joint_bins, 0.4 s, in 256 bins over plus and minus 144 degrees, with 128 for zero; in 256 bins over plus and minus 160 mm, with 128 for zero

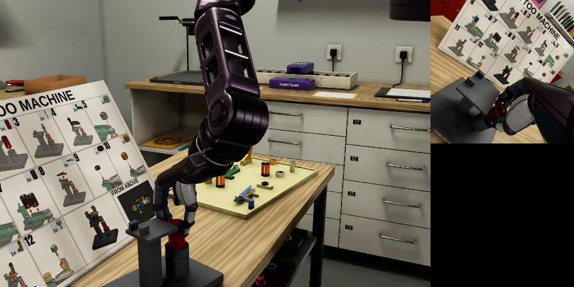R joints 76 -5 -132 82 -128 80 -28, 452 27 93, 4 1 -100, 74 -67 2, 17, tips 12 22 104, 20 52 105, 5 52 105, -9 36 47, -18 35 43. Torso joints 888. Base. Camera 435 683 402, -6 -96 -27, -100 7 0

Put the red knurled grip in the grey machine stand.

127 128 129 128 127 129 127 8 128 128 128 128 128 128 128 128 128 128 128 128 128 128 128 128 128 128 128
